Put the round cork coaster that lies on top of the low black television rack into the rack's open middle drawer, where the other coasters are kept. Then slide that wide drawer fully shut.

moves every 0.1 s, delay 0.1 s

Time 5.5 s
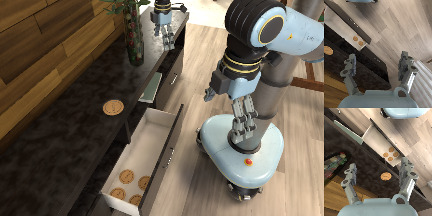C547 R504629463501600500542500409104e576576495 L538598327500600499542499409104e607566359

hold
R496507496498500503500
R490519490496499507500
R484531484493499512500
R479539480492499515500
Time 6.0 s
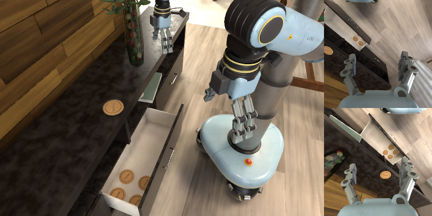C547 R501636459493600495543499410104e578576494 L538598327500600499542499409104e606566359

R476543479491499517500
R474544478490499518500
R472543478489499518500
R471543478489499518500
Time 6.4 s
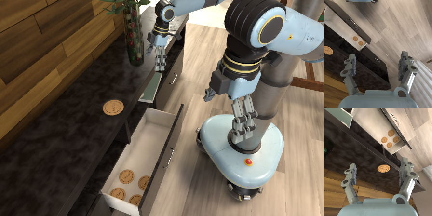C547 R492651452474595485544497410104e578576491 L538598327500600499542499409104e606566359

R474538481491499517500
R479531485492499514500
R487519491495499509500
R494508496
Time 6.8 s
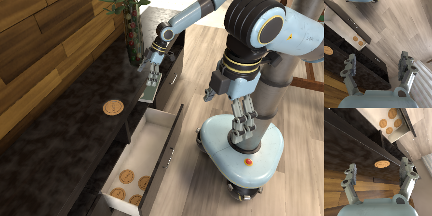C547 R482667445456585473546496411104e570574483 L538598327500600499542499409104e606566359

R499501499
L501499500
hold
hold
hold
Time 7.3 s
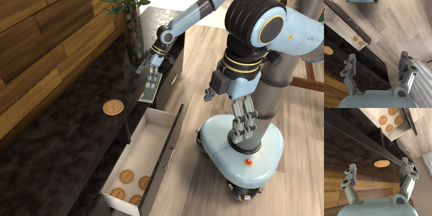C547 R481667444455585472546496411104e569574483 L538598327500600499542499409104e607566359

R500499500 L500502500
Re504505502 L500503500e500504500
L500505500e500506500
Re506510504 L501506501e500508500
Re506510504 L500507500e500508500
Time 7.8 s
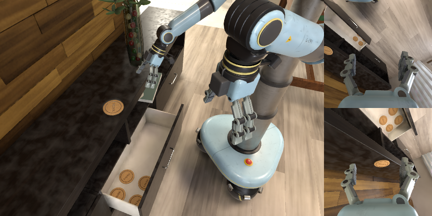C547 R482667444455585472546496411104e570576484 L538599327500600499542500409104e606567359

Re507511504 L501509500e500509500
R500499500e507512504 L500510500e500510500
Re507513505 L500511500e500512500
Re507515505 L500512501e500513500
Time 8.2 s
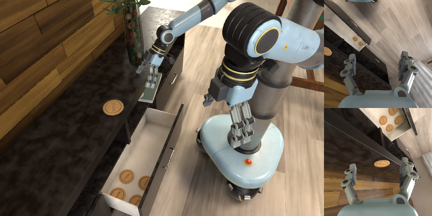C547 R481667444455585473546496411104e573581485 L538603327500600499542500409104e606572359

R500499500e507516505 L500513500e500515500
Re508517505 L501515500e500516500
Re507519505 L501516500e500517500
Re507520505 L501517500e500518500
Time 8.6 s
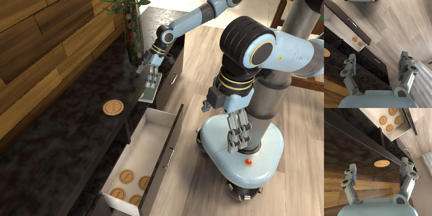C547 R482667444455585472546496411104e576588487 L538609327500600499542499409104e607578359

Re506520506 L500518500e500519500
Re506521506 L500519500e500520500
Re505522505 L500520500e500521500
Re505523505 L500521500e500522500
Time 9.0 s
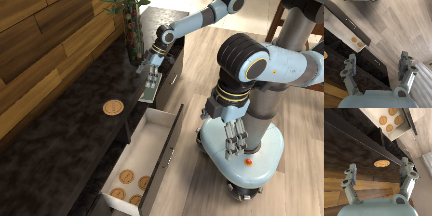C547 R481667444455585472546496411104e578597489 L538617327500600499542499409104e606586359

Re505523505 L500522500e500523500
Re504523505 L500523501e500523500
R500499500e503523505 L501523501e500524500
Re502523505 L501524500e500524500
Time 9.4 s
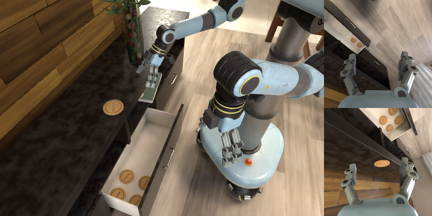C547 R481667444455585472546496411104e580606491 L538626327500600499542500409104e606596359

Re502523504 L500524500e500524500
Re501523504 L500525500e500524500
Re500523504 L500525500e500524500
Re500523504 L500526500e501525500
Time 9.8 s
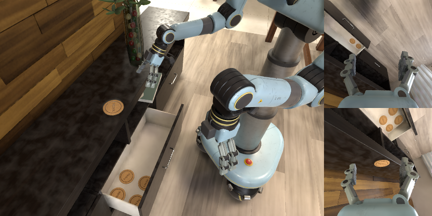C547 R481667444455585472546496411104e580615493 L538636327500600499542500409104e607606359

Re499523504 L500525500e500525500
Re498523504 L500525500e500525500
R500500500e498523504 L501525500e500525500
Re497523503 L501527501500500499500e500525500
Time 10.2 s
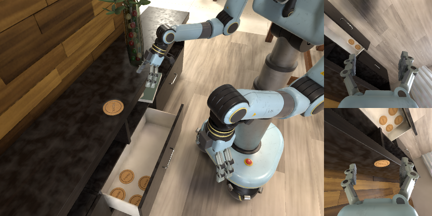C547 R481667444455585472546496411104e579624494 L538646327500600499542500409104e607615359

Re496523503 L502529501e500525500
Re495522503 L502528501501500499500e500525500
Re493528504 L503528501501500499500e499531499
Re492528504 L503529501501500498500e499531499
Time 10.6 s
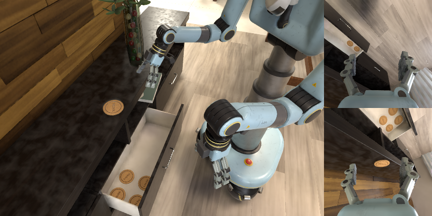C547 R481667444455585472546496411104e577633495 L539657327501600500542500409104e607626359

Re496513502 Le500516501
R500499500e496516502 L501518501e499517500
R501502500500500500500e494522503 L503524501501500499500e500525500
R500500500e493522503 L503530501501500498500e501526500
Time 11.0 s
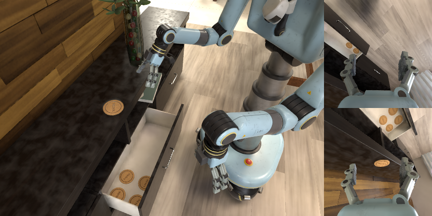C547 R481667444455585472546496411104e576638496 L539665327503600501542499409104e607630359

Re491522502 L503528501e500525500
Re491522502 L503528502500500498500e500526501
Re489522502 L503528502501500498500e500526501
Re489521501 L503528501e500526500
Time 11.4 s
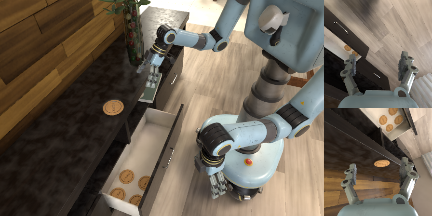C547 R482667445454585472546496411104e573646497 L541677328505600502542499409104e607641359

Re488521501 L503527501501500499500e501525500
Re488520501 L504525502501500498500e500525500
R500500500e489518501 L503524502e500522500
Re490516501 L503523501e500520501
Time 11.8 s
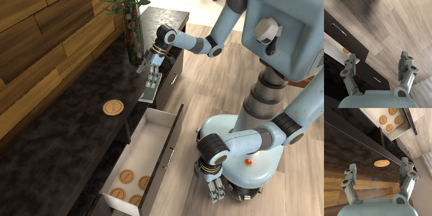C547 R481667445454585472546496411104e567656497 L542689329508600503542500409104e607653359

Re491513501 L503521501500500499500e501517501
R500501500e491512501 L503520501501500498500e500516500
Re492511501 L503518502e500514500
Re493510500 L503516501e501513500
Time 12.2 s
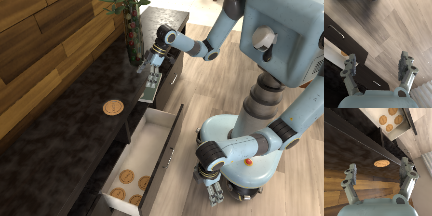C547 R481667444454584472546496411104e563661497 L543697329510599504542500409104e607659359

R501500500e493509500 L503514501500500499500e501512501
Re494508500 L502512501e500510500
L501511501501500499500e500509500
R500500500 L501508501e500506500
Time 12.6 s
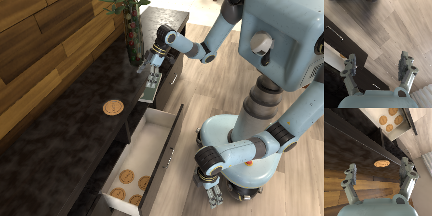C547 R481667444454585472546496411104e561665497 L544703329511599504542499409104e608664360

L501507500e500505500
R500501500 L501504500e500503501
L501503500
R500500500
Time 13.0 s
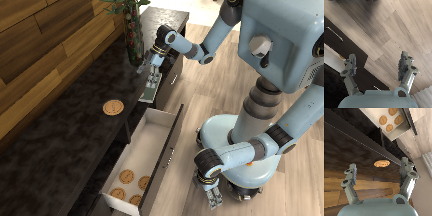C547 R481667444454585472546496411104e560666497 L544705329512599505542500409104e608665359

hold
hold
R495505486504502497500
R489510472508503494500
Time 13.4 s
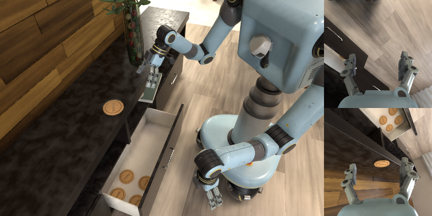C547 R481668444455585474545497411104e560666493 L544705330511599505542500409104e608665359

R483514457511503490500 L500500500
R477515455512503488500
R468515459512503485500
R459514467510502483500
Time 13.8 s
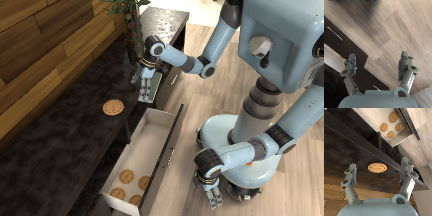C547 R472674427469594489542503409104e551661461 L544705330511599505542500409104e608665360

R454512479508501483500
R453510487506500483500
R457508492504500485500
R462506496502500487500
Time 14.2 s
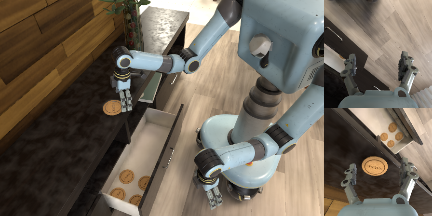C547 R454679420493600499542502409104e527642453 L544705329511599505542500409104e608665360

R475503498501500492500
hold
L501500500
hold
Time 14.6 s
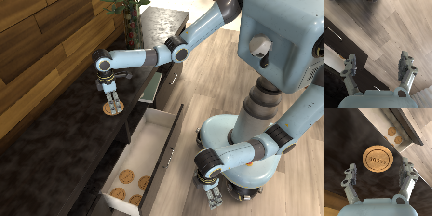C547 R447680420501600500542500409104e519631452 L544705330511599505542500409104e608665360

hold
R499510500
R498518500
R499519500
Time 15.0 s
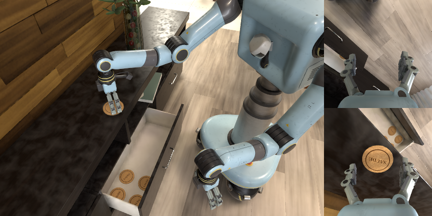C547 R447682419500600500542500409104e519631452 L544705329511599505542500409104e608665360

R499512500
R500507500
R500504500
hold
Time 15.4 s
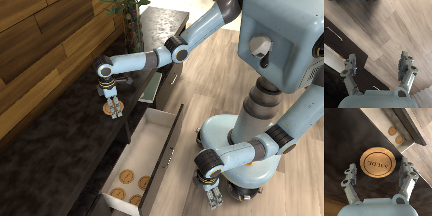C547 R447687419500600500542500409104e519631452 L544705329512599505542500409104e608665360

hold
hold
R500500500500501500468
hold
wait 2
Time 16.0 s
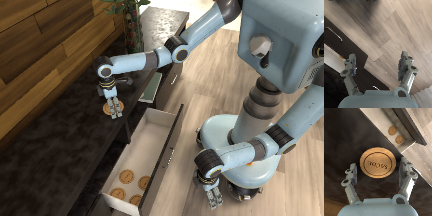C547 R447687419500600500541500409094e519631452 L544705329511599505542500409104e608665360

hold
hold
R501497501
R501489501
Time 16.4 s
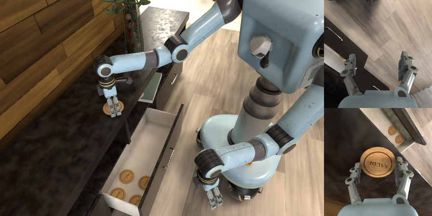C547 R447686419500600500541500409085e519631452 L544705329511599505542500409104e608665360

R500480500
R500474500
R500474500
R501476500
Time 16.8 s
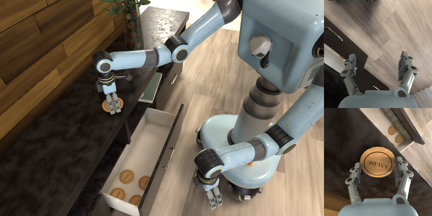C547 R447679419500600500541500409085e519630452 L544705329512599505542500409104e608665360

R501483500
hold
hold
hold
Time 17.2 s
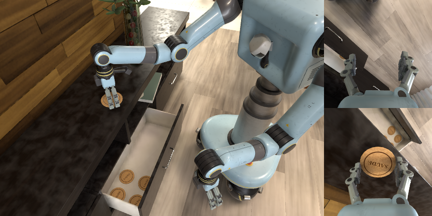C547 R447673419500600500541500409085e518630452 L544705329512599505542500409104e608665360

hold
R514502492497499502500
R529505484493499504500
R545509478490499505500
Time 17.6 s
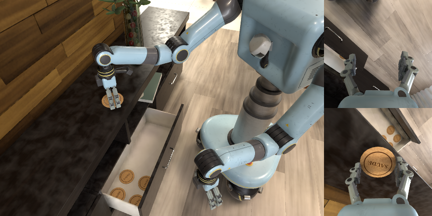C547 R452674416497600496542497409085e523636452 L544705329512599505542500409104e608665360

R550511477489500504500
R555515481489499503500
R555518489490499501500
R548527505493498498500
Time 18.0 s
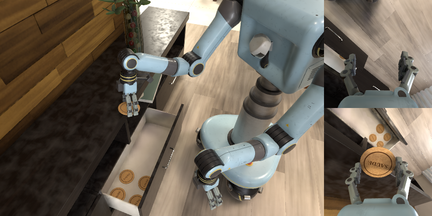C547 R472679409491598481543487411085e543654452 L544705329512599505542500409104e608665359

R537537518496497496500
R525546526501497497500
R518550528504498499500
R512553526506498501500
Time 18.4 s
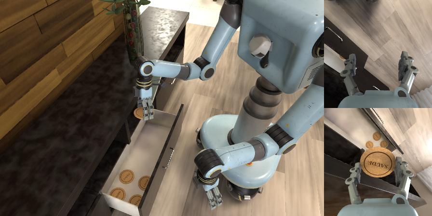C547 R484696418495598480546484413085e555663461 L544705329512599505542500409104e608665360

R507555524507498503500
R503555523507498504500
R502555522507498504500
R500555522507497504500
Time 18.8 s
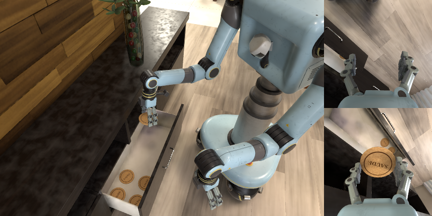C547 R485718427492599489549494413085e562666467 L544705329511599505542500409104e608665360

R498556522506497504500
R497555522505498505500
R496553522505498504500
R496545519504498504500
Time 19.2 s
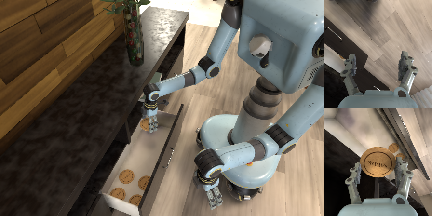C547 R485741436488599497552503415085e562667470 L544705329511599505542500409104e608665360

R496534514503499503500
R498519508
hold
hold
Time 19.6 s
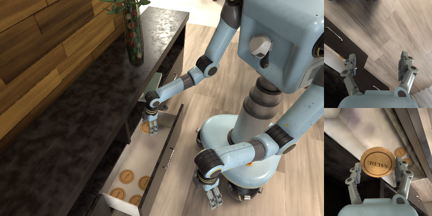C547 R484750440486599499553507415085e560666471 L544705329511599505542500409104e608665360

hold
hold
R500502500 L500501500
R501506500e500506500 L500506500500500499500e499506500
R501512500e500513500 L501512500e499513500
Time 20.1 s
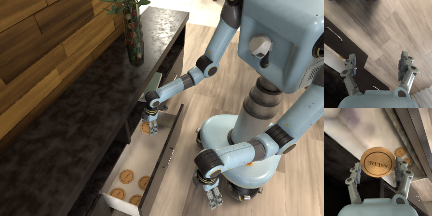C547 R484751440486599499552507415085e560667471 L544706329512599505542500409104e608666360

R502518500500499499500e501521501 L501519501e500521501
R501522500e500524501 L502526501e501525501
R501527501e500526500 L504536502501500498500e502527501
R500528501e500526500 L507540503501500497500e503527501
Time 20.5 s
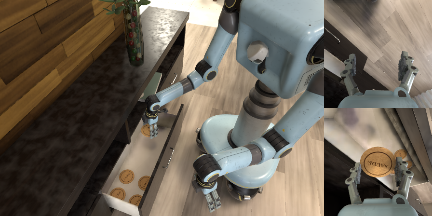C547 R484760440487599499553507416085e560676471 L545717330513599506542499409104e608675360

R500527501e500525500 L508539503502500497500e503526501
R501524500e501525500 L507535504501500497500e503526501
R501522500e502525500 L506531503501500497500e501525501
R501521500e501525500 L506531504501500497500e501525501
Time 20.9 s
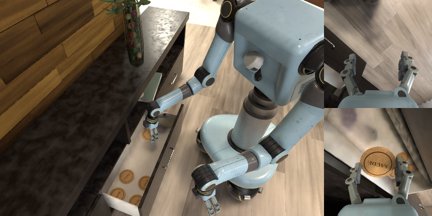C547 R485771440487599499553507416085e560686471 L548732331518598508542499409104e609685360

R500521501e501524500 L507530503501500497500e502525500
R500522500e500524500 L508533503502500497500e503525501
R500521500e501524500 L508531503e503525500
R500521500e501524500 L508533503501500497500e503525501
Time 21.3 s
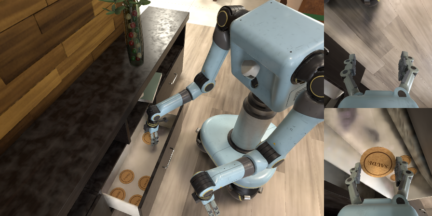C547 R485780440487599499553507416085e560695472 L551745332522597510542500409104e610695361

R500520500e501524500 L508530504501500497500e502525502
R500521500e501525500 L508531504502500497500e502525501
R500521500e500525500 L509533504502500497500e503525501
R500521500e500524500 L510533504502500496500e503525501
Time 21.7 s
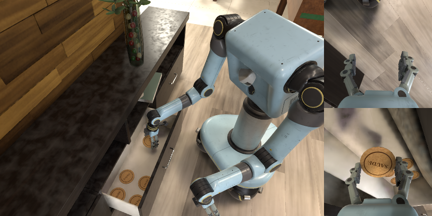C547 R485788440487599499553507416085e561705472 L554758334526596512542500409104e611705361

R499520500e500524500 L509532505501500496500e502525502
R499520500e500524500 L509531505501500497500e503525502
R499521500e500524500 L510533505502500497500e504525502
R499519499e501524500 L511530504502500497500e504525501
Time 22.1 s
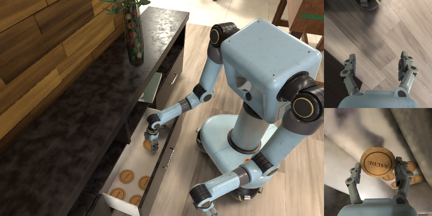C547 R484797440487599499553507416085e561715472 L558771336531594514542500409104e612715362

R498514499e502525501 L509523504501500497500e503525501
R498508499500500501500e502518500 L505514503e502518502
R498502499 L502506501
L500501500500500500500
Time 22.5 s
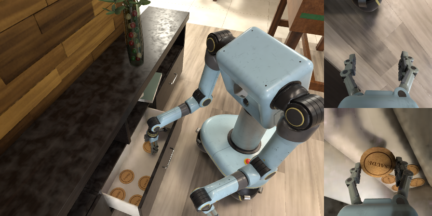C547 R483800440486599499553507416085e561722472 L560777337533593515542499409104e613722362

R500500500
hold
hold
R501510504500504497500
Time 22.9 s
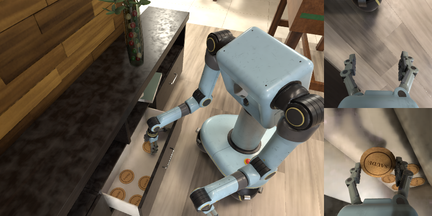C547 R483800440486599499553507416085e561722472 L560778337533593515542499409104e613722362

R501521509500507493500
R501535512499509490500
R501542511499509490500
R501542508500507493500
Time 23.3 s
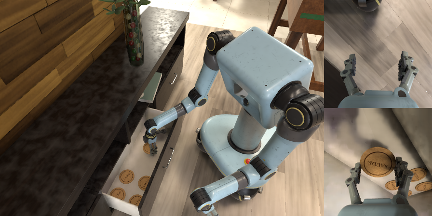C547 R484813443497600500544501410085e551720471 L560778337533593515542499409104e613722362

R501534504500504497500
R501524501
R501515500
R500507500
